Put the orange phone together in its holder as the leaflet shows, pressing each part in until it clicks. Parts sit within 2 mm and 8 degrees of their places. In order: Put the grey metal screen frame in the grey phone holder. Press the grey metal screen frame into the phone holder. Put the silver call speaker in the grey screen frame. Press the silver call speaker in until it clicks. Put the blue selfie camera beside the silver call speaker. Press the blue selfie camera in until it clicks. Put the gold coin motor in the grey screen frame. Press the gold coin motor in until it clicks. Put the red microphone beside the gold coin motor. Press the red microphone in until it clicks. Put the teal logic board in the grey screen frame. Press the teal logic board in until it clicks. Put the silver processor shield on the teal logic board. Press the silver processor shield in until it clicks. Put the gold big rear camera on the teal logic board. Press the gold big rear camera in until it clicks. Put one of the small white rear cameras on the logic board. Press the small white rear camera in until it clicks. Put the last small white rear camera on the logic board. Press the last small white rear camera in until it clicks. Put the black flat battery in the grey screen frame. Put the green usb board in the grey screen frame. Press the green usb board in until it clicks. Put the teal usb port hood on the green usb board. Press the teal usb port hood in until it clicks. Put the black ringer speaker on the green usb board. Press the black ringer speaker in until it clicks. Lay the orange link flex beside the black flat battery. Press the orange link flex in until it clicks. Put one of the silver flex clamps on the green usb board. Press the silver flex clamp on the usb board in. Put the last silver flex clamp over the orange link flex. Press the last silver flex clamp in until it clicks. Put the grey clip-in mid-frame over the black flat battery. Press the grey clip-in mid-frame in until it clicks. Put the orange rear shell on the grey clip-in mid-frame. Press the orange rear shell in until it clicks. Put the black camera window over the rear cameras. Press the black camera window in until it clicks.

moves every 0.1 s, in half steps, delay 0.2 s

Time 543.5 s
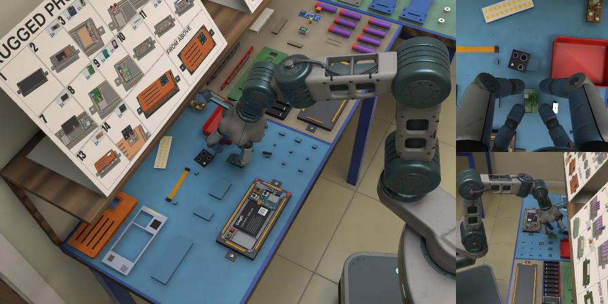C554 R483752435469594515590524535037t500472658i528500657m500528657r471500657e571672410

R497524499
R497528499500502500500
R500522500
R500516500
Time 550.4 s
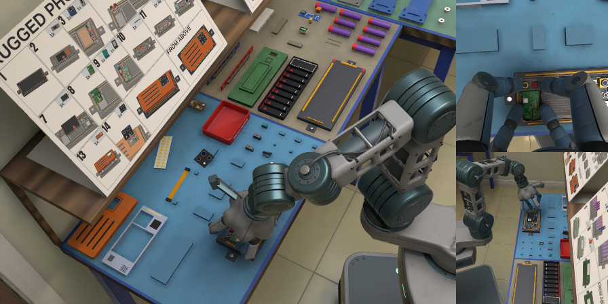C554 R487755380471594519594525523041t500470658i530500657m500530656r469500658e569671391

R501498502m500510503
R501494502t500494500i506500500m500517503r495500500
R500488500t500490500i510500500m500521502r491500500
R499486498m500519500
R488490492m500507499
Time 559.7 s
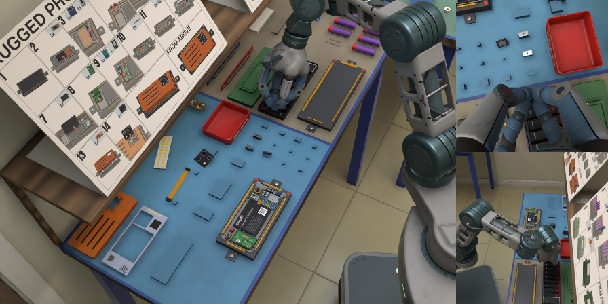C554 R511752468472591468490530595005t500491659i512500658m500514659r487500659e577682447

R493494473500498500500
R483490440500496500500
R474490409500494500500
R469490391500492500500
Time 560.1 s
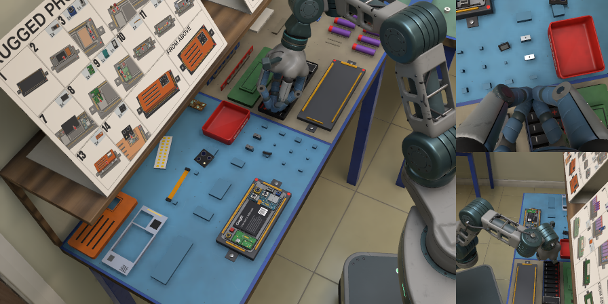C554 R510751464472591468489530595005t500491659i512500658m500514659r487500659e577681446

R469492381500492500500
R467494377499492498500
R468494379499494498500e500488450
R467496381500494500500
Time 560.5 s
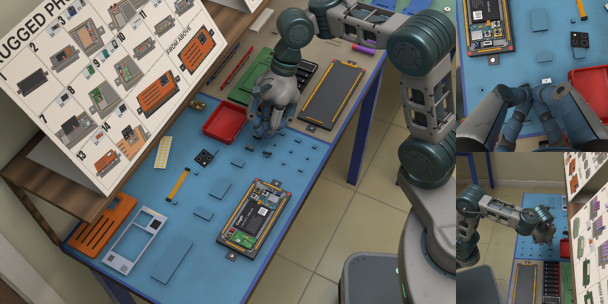C554 R504750440474591467483530594005t500491659i512500658m500514659r487500659e577676433

R469498381500492500500
R466500380500492500500
R468502379500492500500
R469502381499492503500
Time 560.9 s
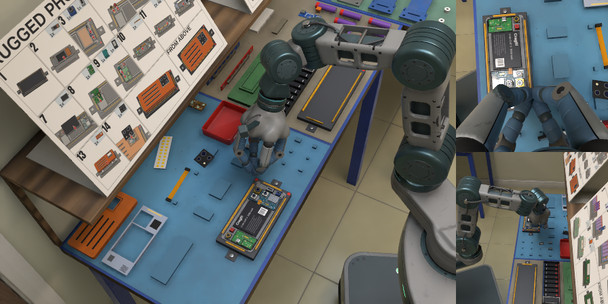C554 R496749414477591465479530593005t500491659i512500658m500514659r487500659e576673422

R468508379499492503500
R469512385500492500500
R476514408500494500500
R483512440
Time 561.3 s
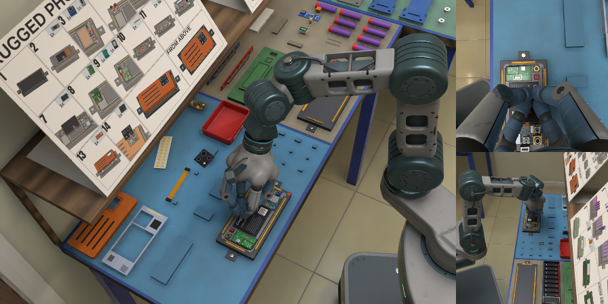C554 R489750388478591464473530591005t500491659i512500658m500514659r487500659e571673413

R492506471
hold
hold
R501500502
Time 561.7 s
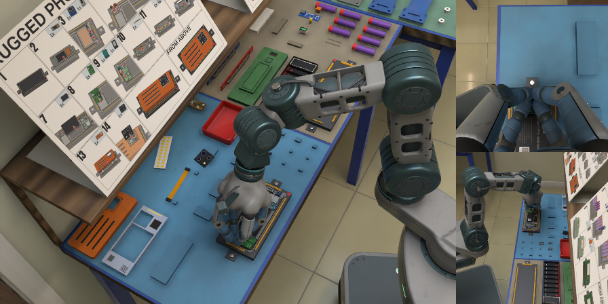C554 R486753376479591464471530591005t500491659i512500658m500514659r487500659e566673408

R500500500500498500500
R500504500
R501510502
R501512502
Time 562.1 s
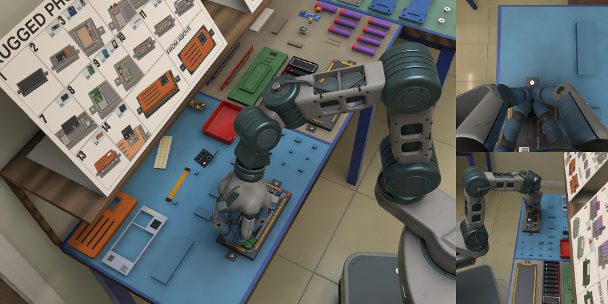C554 R486753376479591463471530591005t500491659i512500658m500514659r487500659e566673408

R500510500
R502508499
R502506499
R500504500
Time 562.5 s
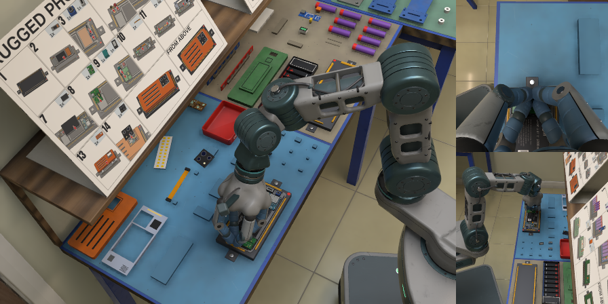C554 R486755376479591463471530591005t500491659i512500658m500514659r487500659e565673408

R499504498
R500504500
hold
hold
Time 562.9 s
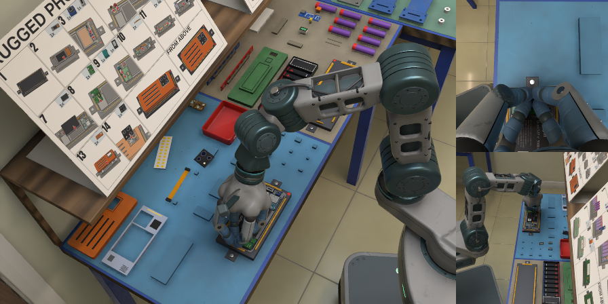C554 R486756376479591463471530591005t500491659i512500658m500514659r487500659e565673408

R502504499
hold
R500506500
R500504500t500504498i496500498m500494497r507500497
R500500500t500499499i500500499m500498498r502500498
R500496500t500493499i505500499m500502498r497500498
R500490500t500491500i506500500m500503499r495500499
R500482500t500490499i508500500m500507499r492500499
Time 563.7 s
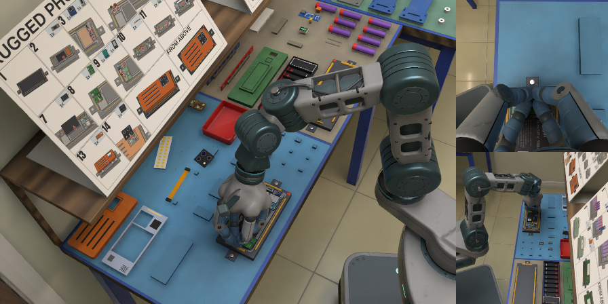C554 R486756376479591463471530591005t500490659i512500658m500515659r487500659e565673408

R500480500t500485499i515500500m500515500r485500500
R500484500r487500500
R500488500t500492500
R500492500
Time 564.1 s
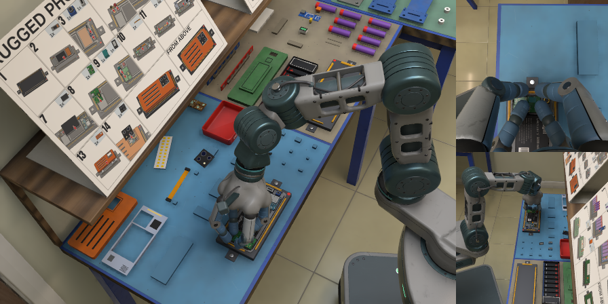C554 R486753376479591463471530591025t500477657i521500658m500522657r479500657e566673408

hold
hold
hold
R509502481e510498502
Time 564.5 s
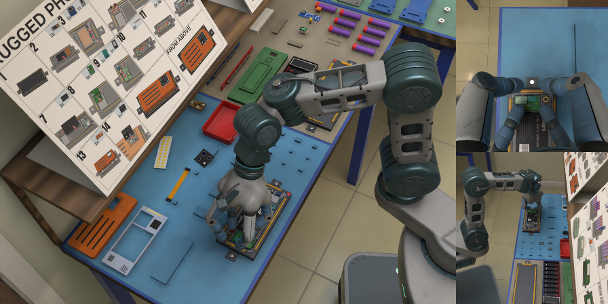C554 R486751376479591463471530591042t500470657i530500657m500531657r470500658e566673408

R517504464
R514508472
R504512490
R500512500
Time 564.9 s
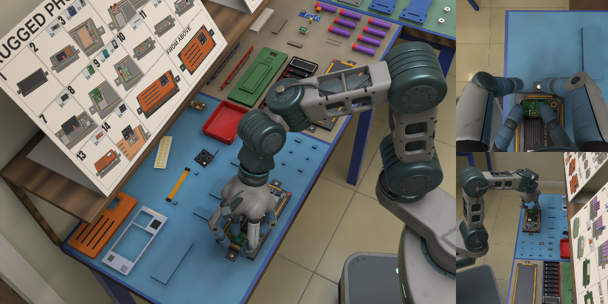C554 R489752372479591463470530591042t500470657i530500657m500531657r470500658e568672408

R500508500
R500504500
R498502501
R500502500
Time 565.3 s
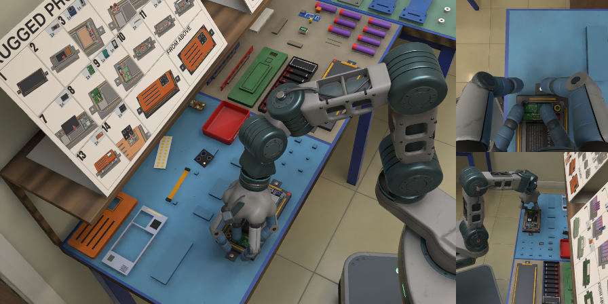C554 R489754371479591463471530591042t500470657i530500657m500531657r470500658e568672407

R502502499
hold
R499502498
R498504501
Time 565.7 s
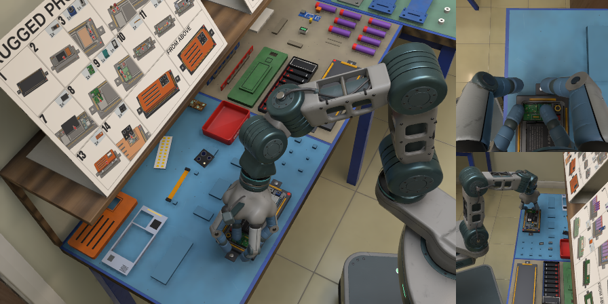C554 R489754371479591463471530591042t500470657i530500657m500530657r470500658e568672407

R500506500
R501508502m500501501
R502508499
R502508499m500503502
hold
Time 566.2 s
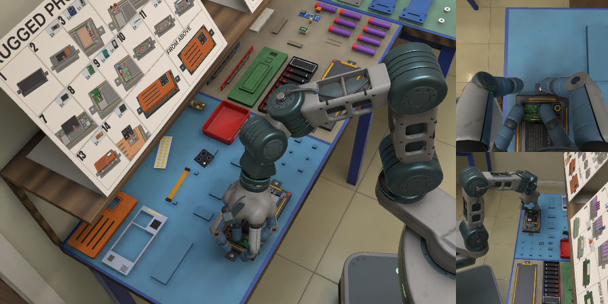C554 R489755372479591463470530591040t500470657i530500657m500528656r470500658e568672407

R500502500m500505503
R496498502
R497494503m500506503
R500492506m500506502
R502490504m500505501
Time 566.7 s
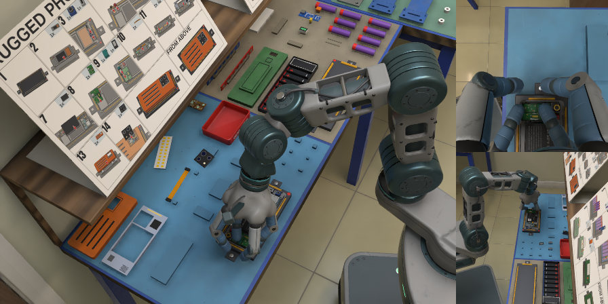C554 R488754372479591464470530591039t500470657i530500657m500528657r470500658e567672407

R499486503m500500499
R484478504m500498499
R474474506m500497499
R480484504m500498499
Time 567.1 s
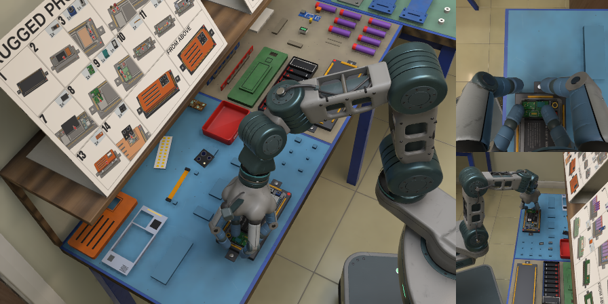C554 R488752373479591463471530591045t500470657i530500657m500534659r470500658e568672408

R493494503
hold
R500500500
hold
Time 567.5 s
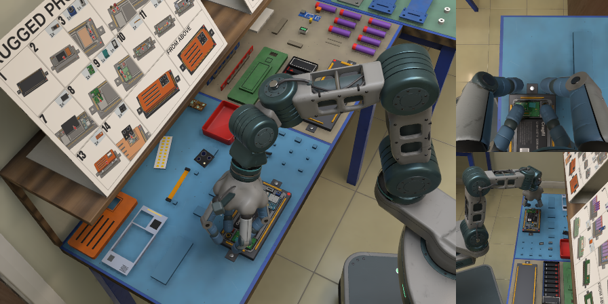C554 R485748374479591463471530591042t500470657i530500657m500531658r470500658e565673408

hold
R508494525500498500500t500505500i495500500m500495500r505500500
R517490556502496499500
R528492586502494499500t500505500i495500500m500495500r505500500
R533498603504494498500t500502500i496500499m500496499r504500499
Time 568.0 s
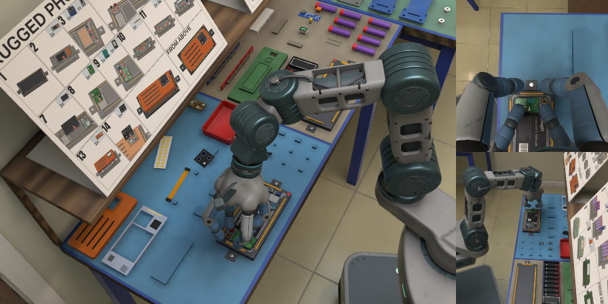C554 R486748377480591463470530591037t500472657i528500657m500528657r472500658e566673408

R535500613504492498500t500507497i489500495m500489495r512500495
R535502613503492497500t500503499i496500499m500496499r504500499
R535506613503492497500t500505498i492500497m500492497r508500497
R535510613504492498500t500496502i505500503m500505503r495500503
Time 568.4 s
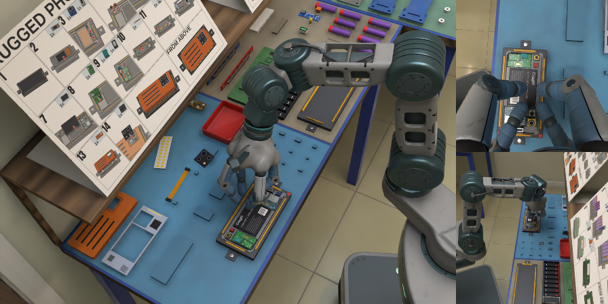C554 R493747400482592465465528590023t500478656i520500655m500520655r480500655e570673415

R535510613504492498500t500497502e504512550
R535512613503492497500e499516555
R535514613505492496500r497500501e497516555
R533514608506492498500m500501500e498518551
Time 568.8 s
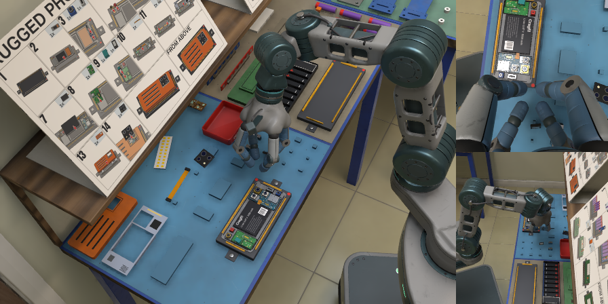C554 R501749425485593466460526588027t500476657i522500657m500523657r478500657e572675425

R527514584504494498500
R518512558502496499500
R508506529
hold
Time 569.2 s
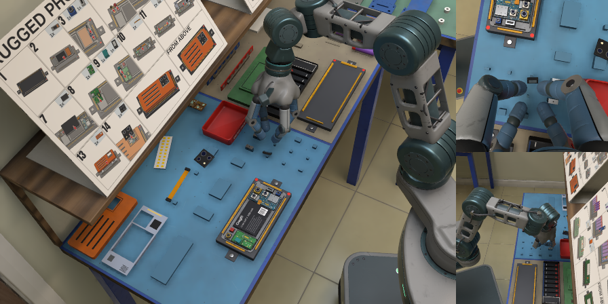C554 R508752445488594467456525586029t500476658i524500658m500524657r476500658e572678436

hold
hold
hold
R494506492473500509500
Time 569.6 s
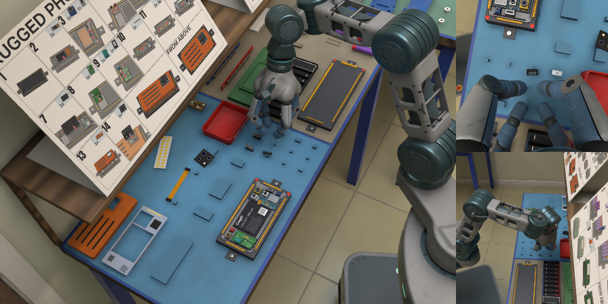C554 R508752448488594467456524586029t500476658i524500658m500524657r476500658e571679438

R493510488454498515500
R499510492465500510500
R503504492484500504500
hold
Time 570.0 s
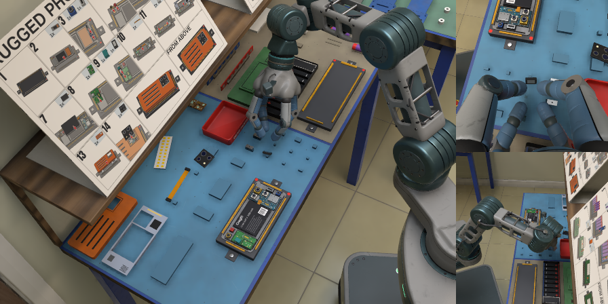C554 R507754446483585450453537580029t500476658i524500658m500524657r476500658e567684445

hold
hold
hold
hold
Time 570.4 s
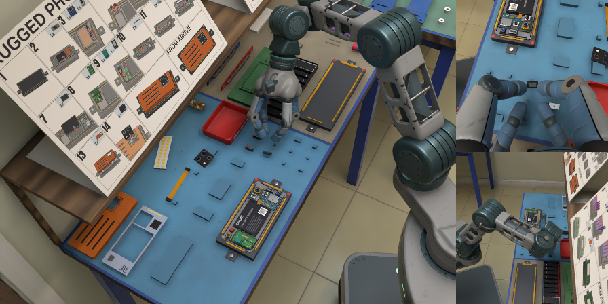C554 R508754445482583447453540579029t500476658i524500658m500524657r476500658e567685448

hold
Re504488498
Re506476498
R500502500e506470498
Re506466500
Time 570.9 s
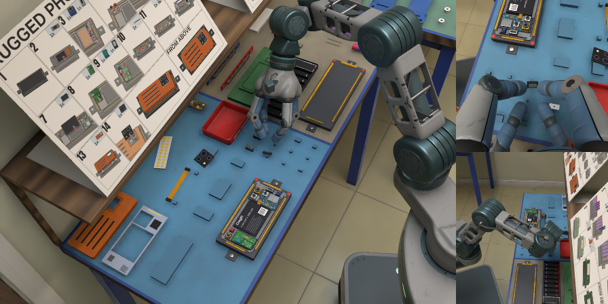C554 R507754445482583447453540579029t500476658i524500658m500524657r476500658e567685448

Re504464500
Re503462501
Re503464501
R500498500e501466502
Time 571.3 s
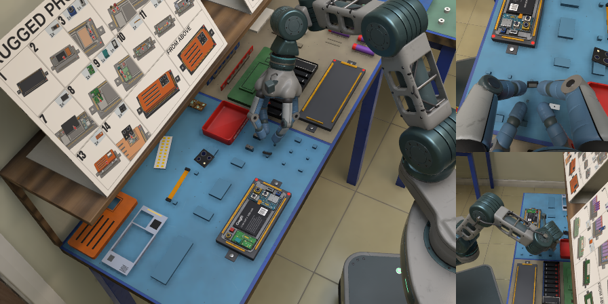C554 R508754445482583447453540578029t500476658i524500658m500524657r476500658e568678448

Re499470503
R500498500e499474503
Re501482502
hold
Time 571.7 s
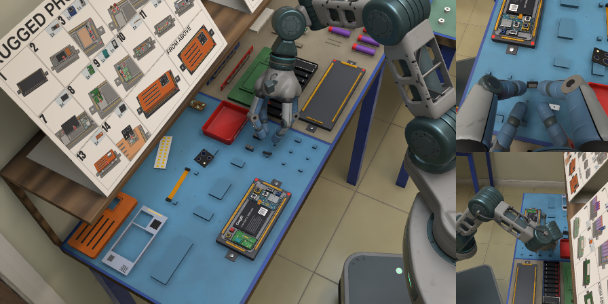C554 R507754445482583447453540578029t500476658i524500658m500524657r476500658e568671449

R500498500
hold
hold
hold
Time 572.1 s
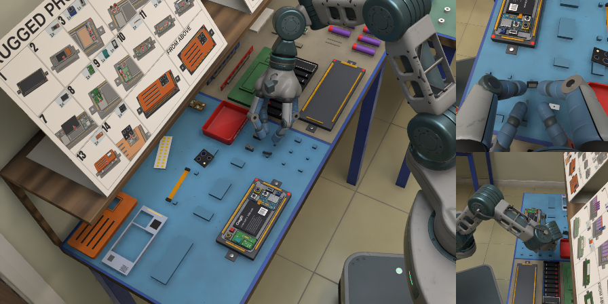C554 R507754445482583447453540579029t500476658i524500658m500524657r476500658e568669449

R497502497486500504500
R496506495473498507500
R497508497467498510500
R498506494465498510500
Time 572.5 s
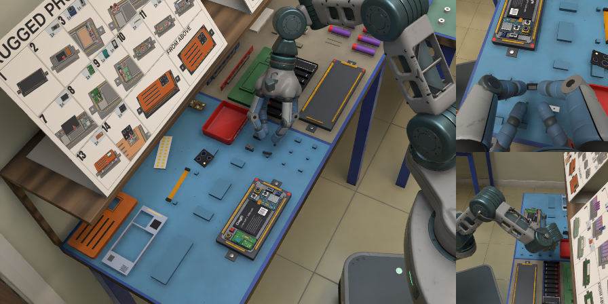C554 R507754444480579442452544576029t500476658i524500658m500524657r476500658e567670451

R497508488472498510500e472544536
R492516477483500505500e475514508
R490520467
R497518482
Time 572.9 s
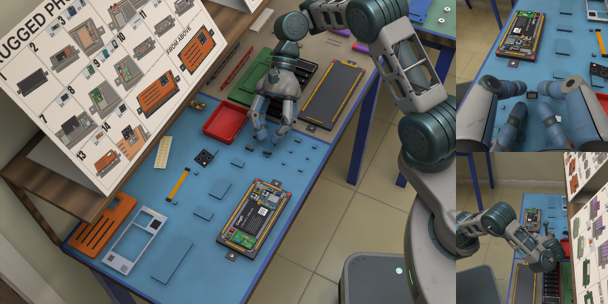C554 R506755442476563426447556565029t500476658i524500658m500524657r476500658e562681461

R498512496
R500508500
R500506500
Rm500502501
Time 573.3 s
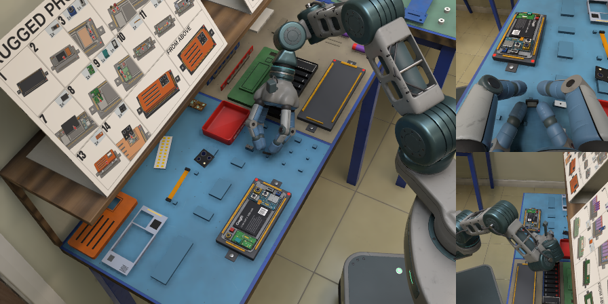C554 R505758439476562425447556564027t500476658i524500658m500523657r476500658e560680460

Rm500503502
Rm500505502
hold
Rt500503500i497500500m500502502r503500500
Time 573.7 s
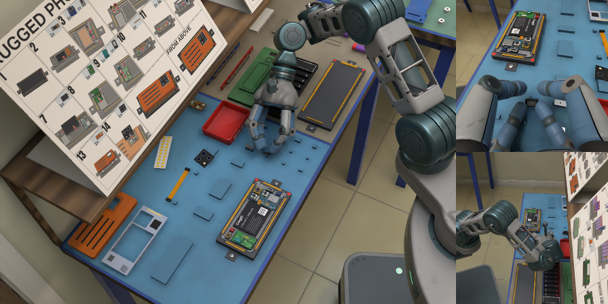C554 R505759439476563426447556564025t500476658i524500658m500520656r476500658e560680460

Rt500505500i495500500m500498502r506500500
Rt500506500i494500500m500497501
Rt500506500i494500500m500496501r506500500
Rt500501499i498500499m500499499r502500499
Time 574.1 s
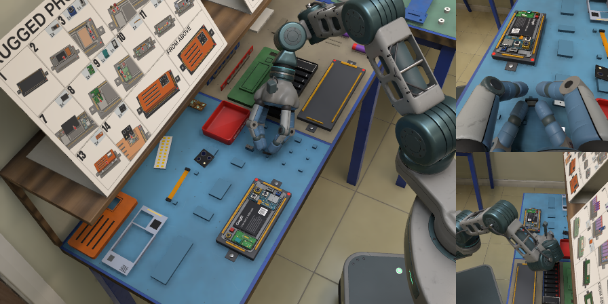C554 R505759439476563426447556564020t500480658i521500658m500519657r480500658e560680460

Rt500504498i494500497m500493497r507500497
Rt500507497i490500495m500489495r511500495
Rt500499500i501500500m500501500r499500500
Rt500501500i499500500m500499500r502500500
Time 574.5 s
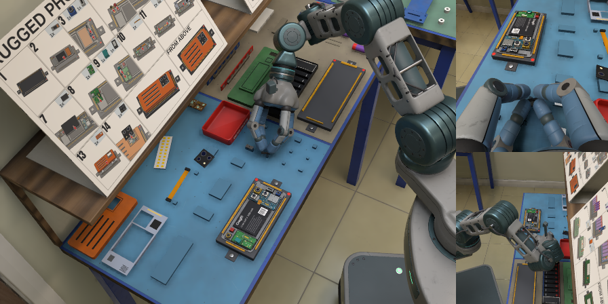C554 R505759439476562425448556564010t500485656i515500656m500514656r486500656e560681460

Rt500497502i504500502m500504502r497500502
Rt500502499i498500499m500498499r503500499
Rt500504498i494500497m500493497r506500497
Ri493500497r507500497
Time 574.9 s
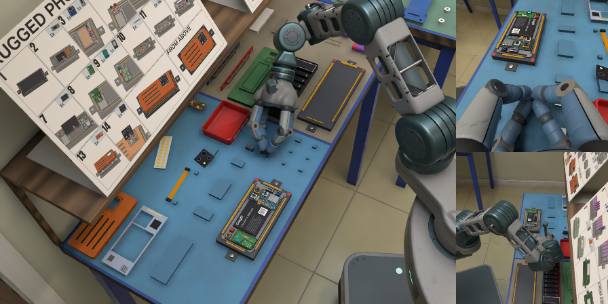C554 R505759439476562425448556564009t500485657i514500656m500514656r487500656e560681460

Rt500503499
R500498500
R500492500502500499500
R502482506521500493500t500497501i504500502m500503501r498500501
R506474515550500485500t500500501i499500500m500498499r502500499
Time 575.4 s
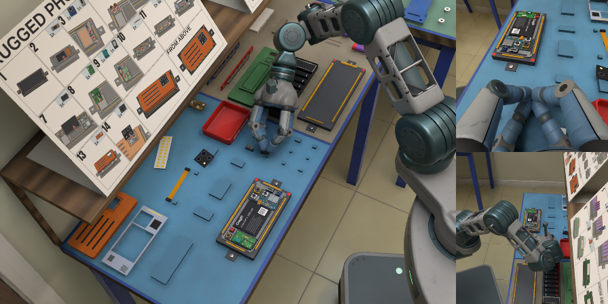C554 R505759439476562425448556564004t500488656i511500655m500511655r489500656e560681460

R514468538568500480500t500503499i495500498m500494497r506500497
R524466566571500478500t500504498i494500497
R521474560552500484500t500498501i503500502m500503502r497500502
R510486528r496500502
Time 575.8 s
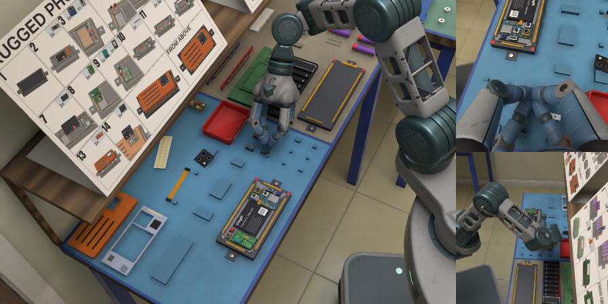C554 R507755444483584448452539578005t500487656i512500656m500512655r489500656e564666445

hold
hold
R501496493500518500500t500497500i503500500m500503500r497500500
R506492484498540501500i504500500m500504500r496500500
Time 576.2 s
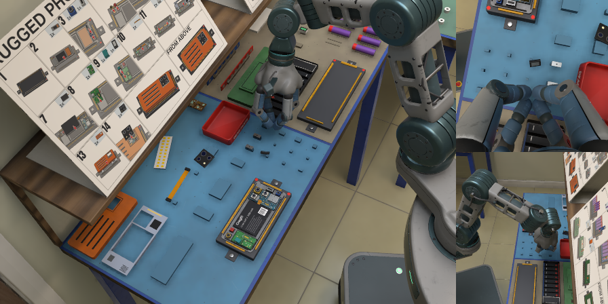C554 R510752452489594468454524586009t500486657i514500657m500514657r486500657e568660437

R511490476495562504500t500497500i503500500m500503500
R513492469493576505500
R516496465492582508500
R515500463495582509500e566482426
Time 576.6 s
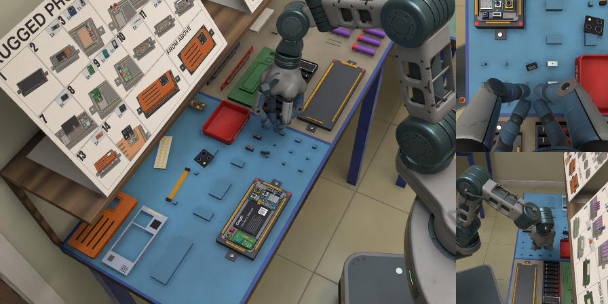C554 R510750449479593471479525594015t500483657i517500657m500517657r483500657e573657431

R517502463496582510500
R516504465498578510500
R511504474499558507500e551504441
R506504484499538503500e550504494
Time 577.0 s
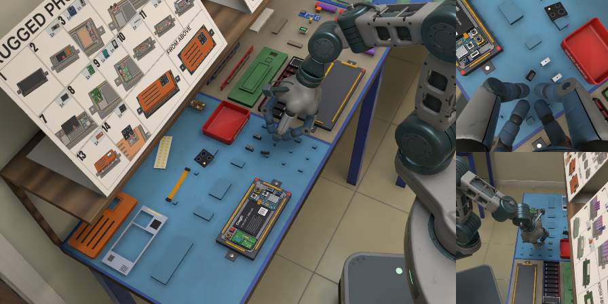C554 R513750442459590486536530588017t500482657i518500657m500518657r482500657e587653415

R505504491499528503500e548502527
R504502490501524502500e542500532
R503502486501524502500e533500527
R503502486500524504500e525500522
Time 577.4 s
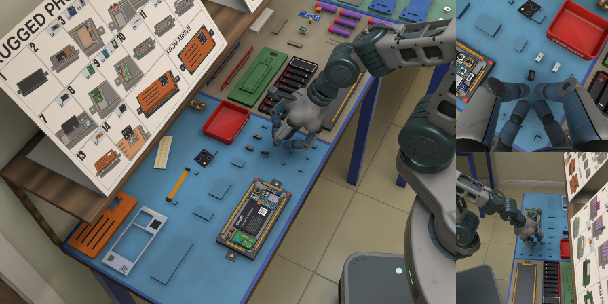C554 R515751438453588501563532571017t500482657i518500657m500518657r482500657e598653411

R505504487500528504500e519498520
R505506485502532504500e510498519
R501504487502526504500e502500514
R501502493501514502500
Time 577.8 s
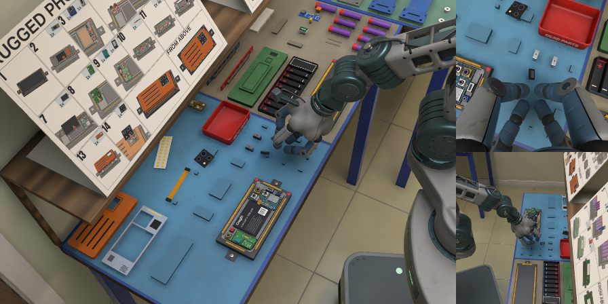C554 R515752436452587510575534557017t500482657i518500657m500518657r482500657e604653416

hold
hold
hold
R462514512500486500500
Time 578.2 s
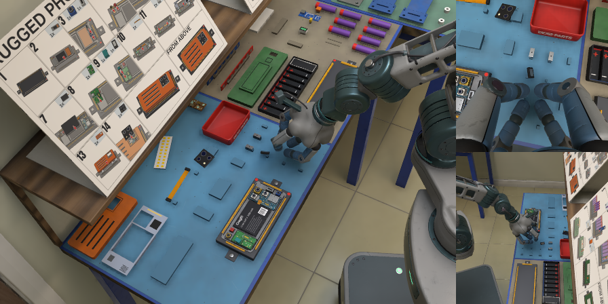C554 R516752434453586517581535548017t500482657i518500657m500518657r482500657e604653418

R428528524499474498500e414504521
R432532524497480499500
R462524512
R479516502
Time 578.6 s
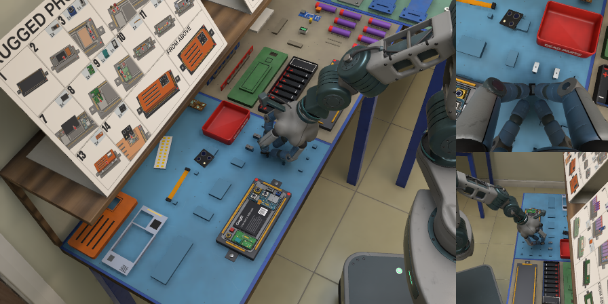C554 R506757438452587512575534556017t500482657i518500657m500518657r482500657e594653419

R494514501
R501508502
R502508499
hold
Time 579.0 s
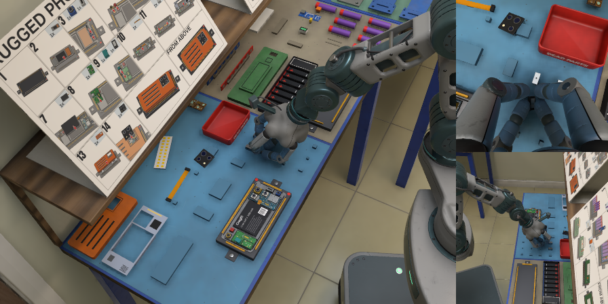C554 R502760438451587510574535557017t500482657i518500657m500518657r483500657e587655422

Rr497500502
Rr496500502
Rr495500503
Rt500505500i495500500m500495500r500500502
